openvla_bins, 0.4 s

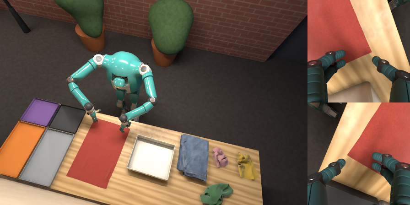R -595 153 1719, -4 49 87, 35 82 -45, 55, tips 0 -37 145, 12 35 146, -12 35 146. L -277 257 1679, -6 49 87, 73 -57 38, 55, tips 0 37 145, 12 -35 146, -12 -36 147. Base. Camera 2483, 5 -48 -87

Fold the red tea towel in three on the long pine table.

128 129 132 131 120 117 112 128 128 128 128 128 128 128 128 128 127 129 134 129 136 139 112 128 128 128 128 128 128 128 128 128 128 128 128
